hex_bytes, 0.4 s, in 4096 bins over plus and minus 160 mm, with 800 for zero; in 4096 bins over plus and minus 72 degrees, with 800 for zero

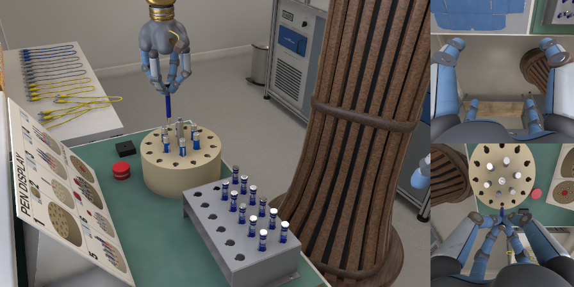R -124 441 931, 0 100 0, -94 0 33, 9, tips 0 -15 177, 14 0 178, 0 14 177, -15 0 178. L 395 333 382, 0 100 0, -95 0 32, 195, tips 0 110 179, 110 0 179, 0 -110 179, -110 0 179. Camera 1482, 1 56 83, 100 -1 0

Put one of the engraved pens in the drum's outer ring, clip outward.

8057EF8818008007FFFFF8008008008008008008008008008008008007FD7FA8008008007FF000800800800800800800800800800800800800
